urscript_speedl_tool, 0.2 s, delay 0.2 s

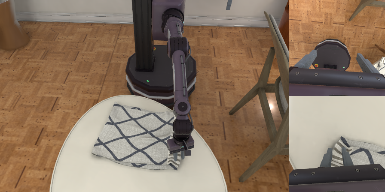R 123 1081 657, -1 100 -8, -96 -3 -29, 26. L 444 724 1433, 0 100 0, -11 0 -99, 110. Camera 1489, -2 71 70, 100 3 0

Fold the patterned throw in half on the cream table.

speedl(in_tool([-0.006, 0.016, -0.003, 0.01, -0.01, -0.66]), a=5) # right
rq_move(186) # right
speedl(in_tool([0.000, 0.000, 0.000, 0.00, 0.00, 0.00]), a=5) # left
rq_move(0) # left
